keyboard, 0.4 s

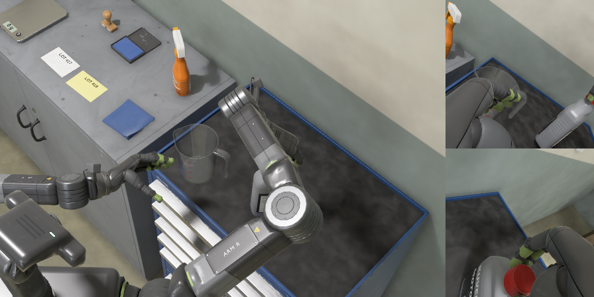R 156 1239 850, 2 100 0, 96 -2 -28, 29, tips 3 25 122, 24 66 125, 6 71 125, -10 42 56, -22 42 51. L -133 1268 812, 92 34 -17, -18 0 -98, 96, tips 15 9 124, 21 -102 125, 4 -103 125, -13 -103 121, -28 -102 103. Camera 1480, 1 81 58, 100 -1 0

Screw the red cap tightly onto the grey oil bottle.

R> d24 r1 w19 q14 x15
